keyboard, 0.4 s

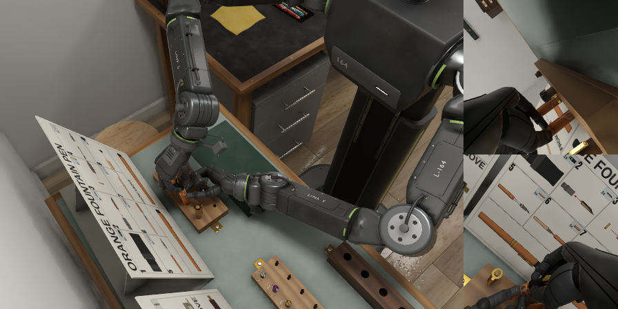R -113 806 490, 12 99 3, -78 11 -61, 5, tips 11 31 104, 19 48 105, 5 49 104, -8 34 49, -18 33 44. L -99 848 495, -90 14 -40, 41 0 -91, 0, tips 12 -31 104, 13 -47 105, 5 -37 62, -8 -34 56, -18 -33 50. Base. Camera 917, 0 81 58, 100 0 0

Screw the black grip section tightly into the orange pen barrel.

R> i4 e36 j1 x5 thumb -1 -9 4 index 0 4 3 middle -1 4 2 ring 0 1 0 little 0 1 -1
